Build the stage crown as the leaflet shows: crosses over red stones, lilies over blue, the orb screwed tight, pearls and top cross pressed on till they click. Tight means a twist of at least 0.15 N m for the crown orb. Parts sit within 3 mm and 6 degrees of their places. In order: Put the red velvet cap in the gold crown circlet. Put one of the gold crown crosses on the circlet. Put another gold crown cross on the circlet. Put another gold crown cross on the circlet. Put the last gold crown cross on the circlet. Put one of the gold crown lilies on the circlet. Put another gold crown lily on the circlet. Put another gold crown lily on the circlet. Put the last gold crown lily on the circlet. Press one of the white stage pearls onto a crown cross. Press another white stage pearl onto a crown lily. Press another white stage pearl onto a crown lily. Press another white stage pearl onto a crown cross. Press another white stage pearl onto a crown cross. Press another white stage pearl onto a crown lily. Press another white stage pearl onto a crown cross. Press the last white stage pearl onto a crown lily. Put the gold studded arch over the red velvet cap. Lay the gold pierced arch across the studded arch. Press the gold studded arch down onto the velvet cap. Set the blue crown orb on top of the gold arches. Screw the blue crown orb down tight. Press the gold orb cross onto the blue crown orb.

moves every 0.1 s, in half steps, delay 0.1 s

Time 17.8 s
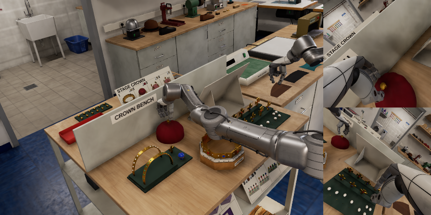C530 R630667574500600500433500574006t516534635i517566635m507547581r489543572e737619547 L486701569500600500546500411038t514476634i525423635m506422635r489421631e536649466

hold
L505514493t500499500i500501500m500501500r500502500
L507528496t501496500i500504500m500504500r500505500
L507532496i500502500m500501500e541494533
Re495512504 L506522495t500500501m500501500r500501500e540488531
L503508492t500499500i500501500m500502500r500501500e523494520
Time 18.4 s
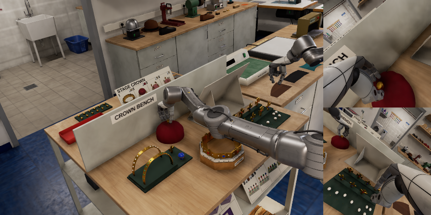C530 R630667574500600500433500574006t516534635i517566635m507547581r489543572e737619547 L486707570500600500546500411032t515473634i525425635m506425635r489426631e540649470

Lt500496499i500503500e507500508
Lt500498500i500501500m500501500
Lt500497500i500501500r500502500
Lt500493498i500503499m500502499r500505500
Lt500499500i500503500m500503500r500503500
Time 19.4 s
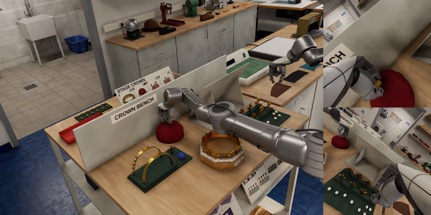C530 R630667574500600500433500574006t516534635i517566635m507547581r489543572e737620548 L486708570500600500546500411019t516467634i525432635m506432635r489434631e543648472

Lt500493498i500502499m500500499
Lt501489497i499504498m500501499
Lt500490497i499506498
Lt500491497i499507498m500503499r500501500
Lt500491497
Lt500491497
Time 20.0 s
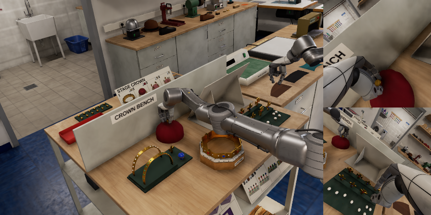C530 R630667574500600500433500574006t516534635i517566635m507547581r489543572e737620548 L486708570500600500547500411015t516464633i525433635m506433634r489437631e543648472

Lt500491497
Lt500491497i499507498m500503499
Lt500490497
L505486490t500490497e484502493
L505470490t500490497e462500477
L507450486t500490497
R499496496 L510432481t500490497
L522422476t500490497
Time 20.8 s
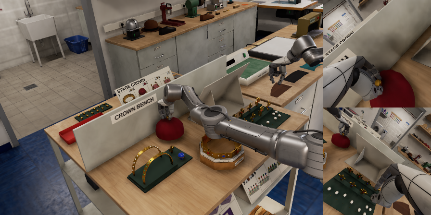C530 R630667574500600499433500574006t516534635i517566635m507547581r489543572e737620548 L487701570499600500547500412015t516464633i525433635m506433634r489437631e535648466

L540420466500502500500t500490497
L553434454t499490497
L564454443500500500500t499490498m500503499
L572472436t499490498e455504441
L576486435499500498500t499490497i499508498e464506446
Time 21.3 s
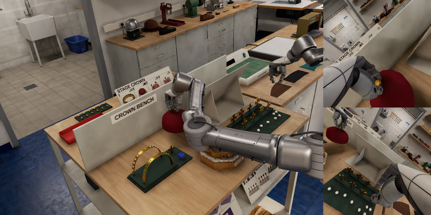C530 R630667574500600499433500574006t516534635i517566635m507547581r489543572e737620548 L500684559497600501547502412015t516464634i525433635m506433634r489437631e518646449

L577494436497500500500t499489497m500504499r500501500e475508458
L579496435497502500500t499489497
L579494435t499489497i499508498m500505499e481500466
L577494437497500500500t499489497r500501500e485494473
L576496435t500488496e489498478
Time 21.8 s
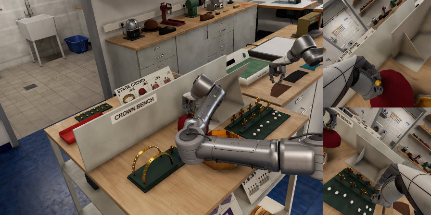C530 R630667574500600499433500574006t516534635i517566635m507547581r489543572e737620548 L521682542496600501546503411014t516464634i525434635m506434635r489438631e510648434

L576496435497500500500t500488496e493506482
L577496437t500488496e495504488
L577496437497502500500t499488496i499508497
L570496443498502501500t499488497
L561496451t499488497
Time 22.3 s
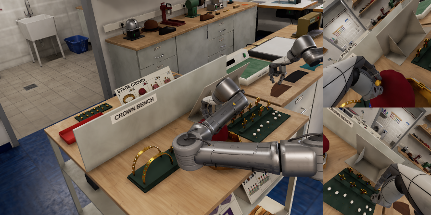C530 R630667574500600500433500574006t516534635i517566635m507547581r489543572e737620548 L542681525494600501546504411014t516464634i525434635m506434635r489438631e507649428

L545502464497500500500t499488496i499508498
L527512477t499488496
L514514488t499488496
Lt499488497
L500500497t499488497
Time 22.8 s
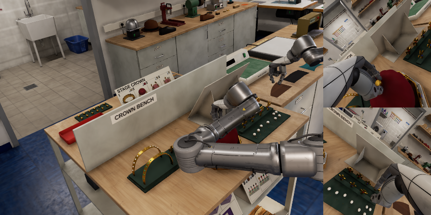C530 R630667574500600500433500574006t516534635i517566635m507547581r489543572e737620548 L550684518494600501546503411014t516464634i525434635m507434635r489438631e508651428

Lt499488497
Lt499488496
L500498494t499490497i499506498
L499500493500500503500t499491497
L499504493t499491497
L500508494t499491497
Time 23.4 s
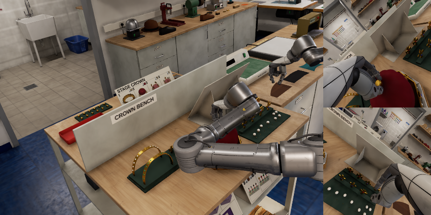C530 R630667574500600500433500574006t516534635i517566635m507547581r489543572e737620548 L550684518493600500546503411014t516465634i525434635m507434635r489438631e508651428

L503508495501500502500t499488497m500504498
L507504496t499487496i499507498
L507502496t500487496i499508498m500505498r500501500
L503504497500500497500t500487496
L497508497t500487496
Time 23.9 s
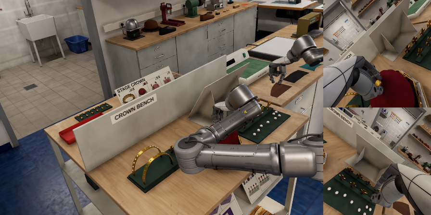C530 R630667574500600500433500574006t516534635i517566635m507547581r489543572e737620548 L551686517492600500546504411014t516464634i525434635m507434635r489439631e508653429

L493508498499500496500t500487496
L493508498499500496500t499489497
L492508497500500494500t499489497i498507498
L492506497500500494500t499490497
L495506497t499490497i499506498m500504498
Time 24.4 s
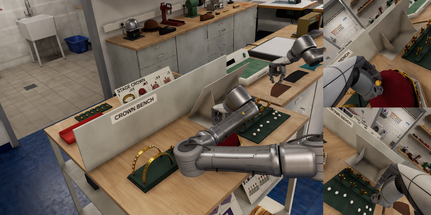C530 R630667574500600500433500574006t516534635i517566635m507547581r489543572e737620548 L550688518496600500546502411014t516465634i525435636m507434635r489439631e508655427

L497508497500500497500t499490497
L500508497t499491497
L500506497t499490497
L500508497t500489497
L500508497t500487496i498507497
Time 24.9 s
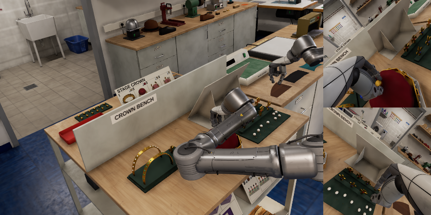C530 R630667574500600500433500574006t516534635i517566635m507547581r489543572e737620548 L549691518498600500546500411015t516465634i525435635m507434635r489439631e507657425

L500504497t500486496
Lt500486496m499505498
L499500496t500486496i499508498
Lt500487496m500505498
Lt500487496
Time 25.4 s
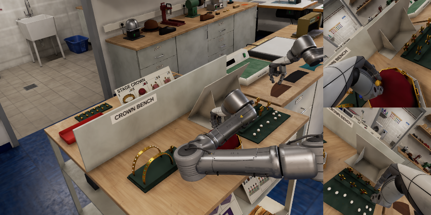C530 R630667574500600500433500574006t516534635i517566635m507547581r489543572e737620548 L549692518498600500546501411014t516464634i525434635m506434635r489439631e508658425

Lt500493498i499504498m500503499
L500498497t500499500i500500499m499500500
Lt500501500i500499500r500499500
Lm500499500
Lt500501500i500499500m500499500r500498500
Lt500501500i500499500m500498500r500498500
Lt499505500i500495500m500495500r500495500
Lt499508500i500492500m500492500r500489500
Li500494500r500489500
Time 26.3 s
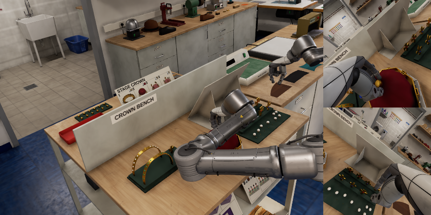C530 R630667574500600500433500574006t516534635i517566635m507547581r489543572e737620548 L549692518498600500546500411024t515469634i525429635m506429635r489434631e508658425

Lm501497500r500492500
hold
hold
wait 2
R498484507 L500474497e497478505
R495478522501500502500 L498450494
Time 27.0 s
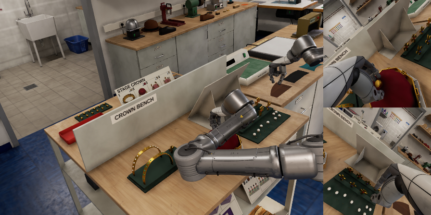C530 R630667574500600500433500574006t516534635i517566635m507547581r489543572e737620548 L549692518498600500546501411034t514474634i525425635m507425635r489424631e508658425

R493510541 L480442480500496500500
R490550559504500502500 L462448462500494500500
R488568569 L443464443500494500500
R488572569 L430482431500494500500
R488572569504500502500 L425488425500492500500
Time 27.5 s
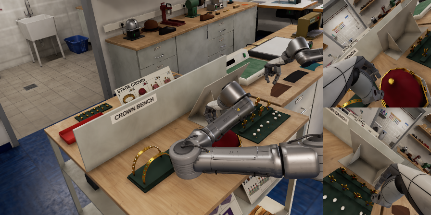C530 R628673588499600501433499574006t516534635i517566635m507547581r489543572e733626551 L542680510498600500549501413034t514474634i525425635m507425635r489424631e503649417

R489574570505502503500 L425490425499492498500e481478398
R487574571 L426488426499492498500e488474400
R487576571504500502500 L426488426500492500500e494470397
R488568566505500503500 L426490426500494500500
R492560555e468544512 L426490426499494498500
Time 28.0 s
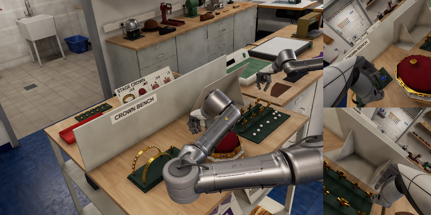C530 R624694608498600502433497574006t516534635i517566635m507547581r489543572e726641556 L522677490499600500555501417034t514474634i525425635m507425635r489424631e499643388

R494546536e475530508 L426488426499492498500
R498534520504500502500 L426488426500492500500
R501518507 L426488426500492500500
L426488426500492500500
L426488426500492500500
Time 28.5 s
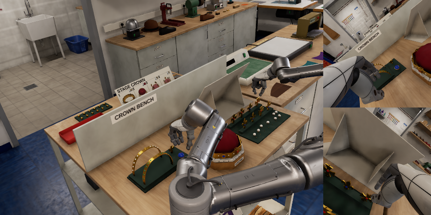C530 R622705617496600504433494574006t516534635i517566635m507547581r489543572e721648557 L501675471500600500561500420034t514474634i525425635m507425635r489424631e504632361

L428490428500492500500
L436490434500494500500
L443492443500494500500
L461500460
L479508476498496501500
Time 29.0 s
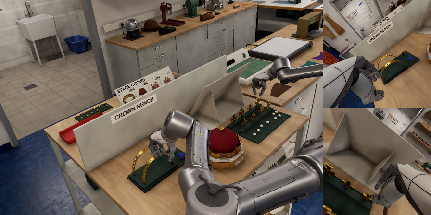C530 R622705617496600505434494574006t516534635i517566635m507547581r489543572e721648557 L483672452500600500566500425034t514474634i525425635m507425635r489424631e513620344

L490506488
hold
hold
hold
hold
hold
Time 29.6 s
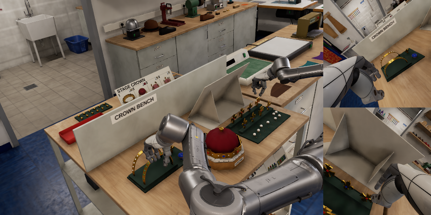C530 R622705617496600505434494574006t516534635i517566635m507547581r489543572e721648557 L480673449500600499567500426034t514474634i525425635m507425635r489424631e514619342

L503500500
R503498500
hold
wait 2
R502520496t500503500i500499500
R502540493t501507498i501494498m500500498r500500499
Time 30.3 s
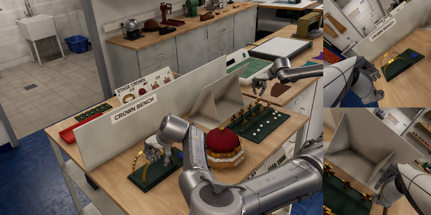C530 R622705617496600505434494574006t516534635i517566635m507547581r489543572e721648557 L480674449500600499567500426034t514474634i525425635m507425635r489424631e514619342

R502542496t500502500i500499500m500500499r500500499
R502532496t500499500r499500500
R503518497m500500501r500500501
L503498497
Rt500499500
